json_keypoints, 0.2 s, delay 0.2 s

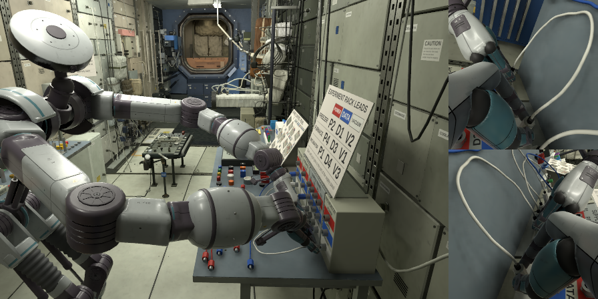R 980 -215 61, 65 1 -76, -2 100 0, 3, tips 23 42 153, 24 75 156, 9 56 79. L 978 -70 62, 64 0 -77, 0 100 0, 5, tips 22 -39 153, 25 -71 155, 9 -56 78. Base. Camera 745 -1047 653, -5 95 -32, 100 5 -1
{"right": {"points": [901.8, -217.2, 152.3, 980.0, -227.1, 61.0, 979.4, -203.8, 61.0], "thumb": [23.2, 42.1, 153.1], "index": [23.5, 75.1, 155.9], "middle": [9.1, 56.4, 78.6]}, "left": {"points": [902.1, -70.6, 155.1, 978.3, -58.0, 62.5, 978.3, -82.8, 62.4], "thumb": [21.5, -38.6, 153.4], "index": [25.0, -71.5, 155.5], "middle": [9.0, -56.1, 78.2]}, "base": [0.0, 0.0, 0.000]}

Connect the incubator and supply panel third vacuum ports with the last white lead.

{"right": {"points": [908.6, -218.5, 150.1, 986.6, -227.4, 58.9, 986.3, -207.5, 58.8], "thumb": [26.0, 74.1, 140.0], "index": [29.5, 41.1, 141.9], "middle": [9.1, 56.3, 78.7]}, "left": {"points": [908.2, -71.7, 152.7, 984.2, -60.2, 60.0, 984.5, -80.2, 60.0], "thumb": [25.3, -71.5, 140.4], "index": [30.2, -38.4, 140.4]}, "base": [-0.1, 0.0, 0.000]}
